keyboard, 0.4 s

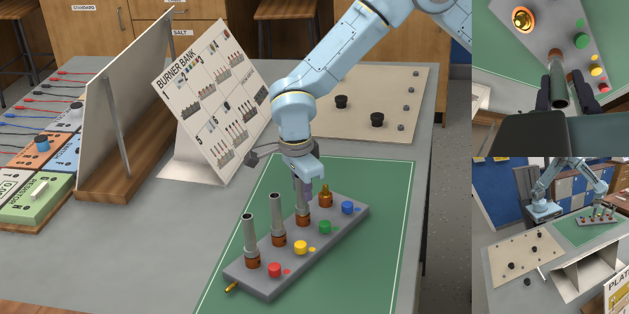R 46 749 1098, 0 100 0, 38 0 -92, 31. Base. Camera 860, -6 52 85, 99 11 0

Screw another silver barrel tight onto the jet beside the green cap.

> a1 w2 q5
